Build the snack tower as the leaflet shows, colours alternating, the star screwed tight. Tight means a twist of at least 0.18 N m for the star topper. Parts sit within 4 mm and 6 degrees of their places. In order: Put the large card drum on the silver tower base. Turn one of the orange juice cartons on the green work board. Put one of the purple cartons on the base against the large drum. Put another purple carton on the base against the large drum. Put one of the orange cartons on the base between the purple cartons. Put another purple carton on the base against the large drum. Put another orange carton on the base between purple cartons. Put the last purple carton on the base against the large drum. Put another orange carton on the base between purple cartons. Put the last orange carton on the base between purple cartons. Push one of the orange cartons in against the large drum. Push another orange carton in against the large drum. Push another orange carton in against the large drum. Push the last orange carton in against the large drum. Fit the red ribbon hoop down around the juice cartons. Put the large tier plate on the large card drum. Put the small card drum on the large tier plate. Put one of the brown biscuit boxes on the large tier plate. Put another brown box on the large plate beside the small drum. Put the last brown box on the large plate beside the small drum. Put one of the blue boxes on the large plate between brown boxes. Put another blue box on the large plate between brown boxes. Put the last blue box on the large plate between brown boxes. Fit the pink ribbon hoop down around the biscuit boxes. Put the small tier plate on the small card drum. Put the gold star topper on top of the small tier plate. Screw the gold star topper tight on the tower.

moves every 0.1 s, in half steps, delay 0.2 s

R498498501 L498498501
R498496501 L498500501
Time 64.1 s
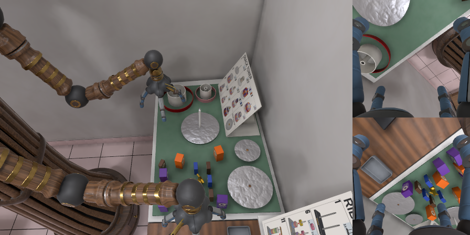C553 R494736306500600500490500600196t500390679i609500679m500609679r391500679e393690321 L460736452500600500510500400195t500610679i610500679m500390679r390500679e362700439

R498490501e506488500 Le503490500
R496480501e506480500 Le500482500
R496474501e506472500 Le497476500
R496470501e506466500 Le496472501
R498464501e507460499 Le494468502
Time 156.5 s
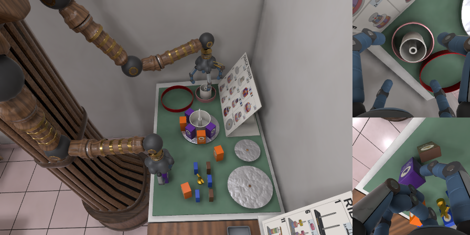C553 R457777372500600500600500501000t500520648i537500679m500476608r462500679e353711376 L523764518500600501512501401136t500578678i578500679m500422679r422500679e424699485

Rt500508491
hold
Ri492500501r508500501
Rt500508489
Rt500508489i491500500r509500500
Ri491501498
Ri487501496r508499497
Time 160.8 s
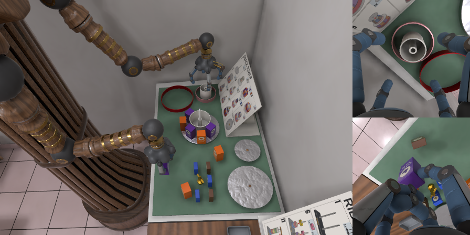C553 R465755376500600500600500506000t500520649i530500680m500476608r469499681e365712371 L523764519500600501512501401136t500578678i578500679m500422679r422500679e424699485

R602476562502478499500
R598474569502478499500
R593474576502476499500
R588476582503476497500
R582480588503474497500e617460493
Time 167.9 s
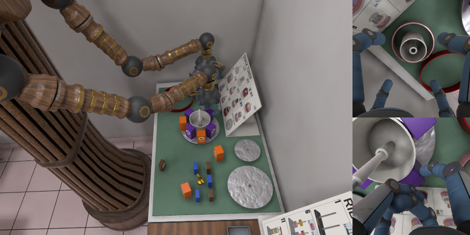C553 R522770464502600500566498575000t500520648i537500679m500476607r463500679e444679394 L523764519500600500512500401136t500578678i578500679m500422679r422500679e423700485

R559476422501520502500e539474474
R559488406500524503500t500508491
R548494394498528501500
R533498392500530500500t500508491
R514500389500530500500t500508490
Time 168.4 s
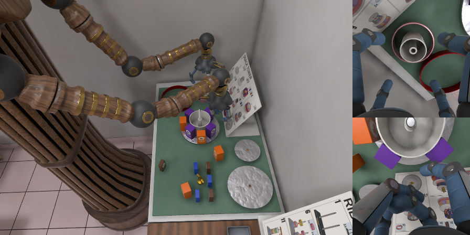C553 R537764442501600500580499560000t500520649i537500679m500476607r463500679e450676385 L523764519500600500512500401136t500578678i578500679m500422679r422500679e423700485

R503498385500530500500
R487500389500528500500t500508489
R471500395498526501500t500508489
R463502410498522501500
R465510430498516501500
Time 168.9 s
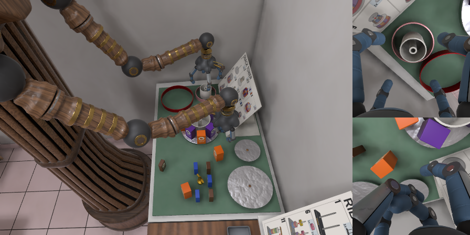C553 R537764412501600501593499536000t500521648i537500679m500476607r463500679e441687368 L523764519500600500512500401136t500578678i578500679m500422679r422500679e423700485

R475516453498512501500t500508491
R485516476498508501500
R492512491t500508491
Rt500508490
hold
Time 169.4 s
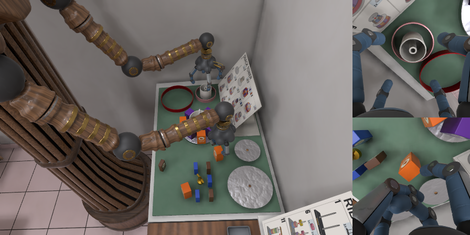C553 R531768401500600500597500526000t500520650i537500679m500476607r463500679e433693363 L523764519500600501512501401136t500578678i578500679m500422679r422500679e423700485

Rt500508489
Rt500508489
R496502498
R496512498
R497522500t500507491
R497530500
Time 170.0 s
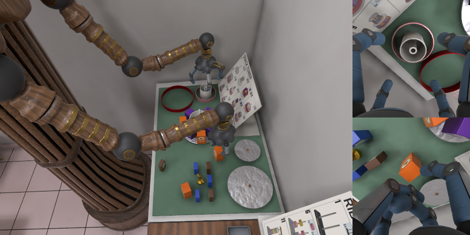C553 R531769401500600500597500526000t500521648i537500679m500476607r463500679e433693363 L523764518500600501512501401136t500578678i578500679m500422679r422500679e423700485

R496530498t500508491
R496522498t500508491
R497512500
R497506500t500508489
hold
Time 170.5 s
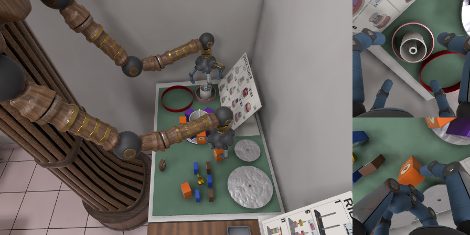C553 R531776401500600500597500526000t500520649i537500679m500476607r463500679e434693364 L523764519500600501512501401136t500578678i578500679m500422679r422500679e423700485

R497500497
hold
Rt500508491
hold
Rt500508491i492500500r509500499
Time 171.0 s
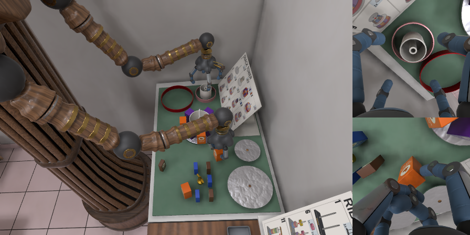C553 R531777401500600500597500526000t500520649i537500679m500476607r463500679e433693364 L523764519500600501512501401136t500578678i578500679m500422679r422500679e423700485

Rr509500500
Rt500508490i491500500r509500500
Rt500508489i491500499
Ri490500499r508501498
Ri489500497r511501496
Ri486500495r514501494
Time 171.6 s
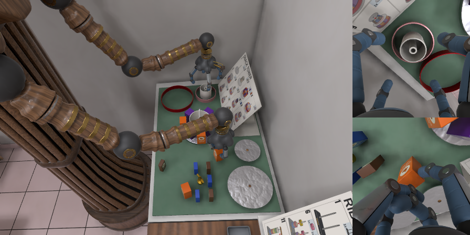C553 R531777401500600500597500526000t500521648i531500681m500476607r469500681e433693364 L523764519500600501512501401136t500578678i578500679m500422679r422500679e423700485

Rt500507491i484501493r516501493
hold
Rt500508491
hold
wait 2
R499496498
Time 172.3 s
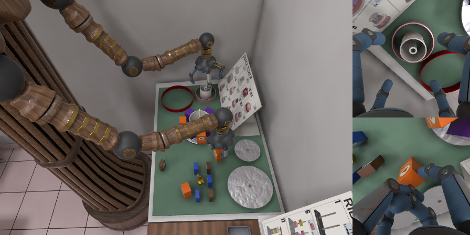C553 R531777401500600500597500526000t500520649i531500681m500476607r470501680e433693364 L523764519500600501512501401136t500578678i578500679m500422679r422500679e423700485

R497488500
R497470500
R497448503
R500422518500506500500e517488498
R500408540500510500500
R502412562498512501500
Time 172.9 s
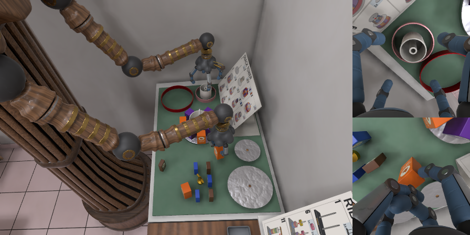C553 R531766403500600500597500524000t500520650i531501681m500476607r470501680e433693363 L523764518500600501512501401136t500578678i578500679m500422679r422500679e423700485

R501428587500514503500
R505448602501516502500
R506466609500518500500
R504482608500516500500
R503492604500514500500
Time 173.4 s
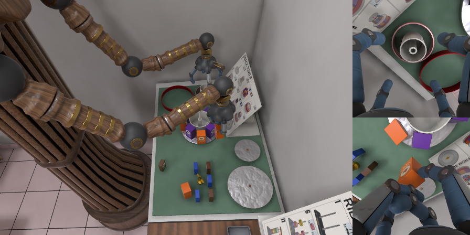C553 R532749427500600500600500510000t500521649i531501681m500476607r470501680e442686374 L523764519500600501512501401136t500578678i578500679m500422679r422500679e423700485

R501498587502510499500
R500498567502506499500
R499498541502504499500
R499496523502504499500
R497498508
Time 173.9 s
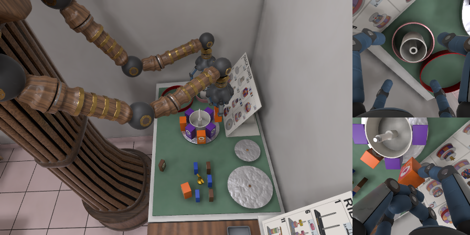C553 R533749449499600499600501501000t500520650i531501681m500476607r470501680e448677389 L523764519500600501512501401136t500578678i578500679m500422679r422500679e423700485

hold
hold
R499496498
R497498500
R494510500
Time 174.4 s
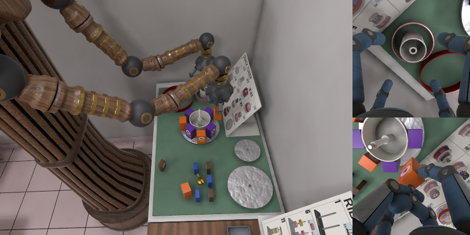C553 R533749450500600500600500500000t500521649i531501681m500476607r470501680e448677389 L523764519500600501512501401136t500578678i578500679m500422679r422500679e423700485

R490528498
R492552497503502500500
R496572498
R496576498500502500500
R496566498
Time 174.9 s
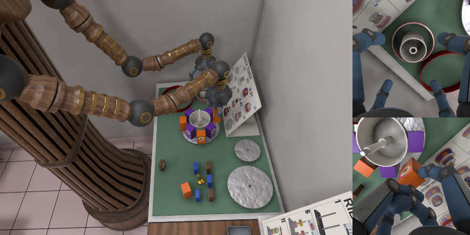C553 R532760450499600500600501499000t500520649i531501681m500476607r470501680e447678391 L523764519500600501512501401136t500578678i578500679m500422679r422500679e423700485

R497546497
R497530497
R497516497
R496506498
R496500498502500499500
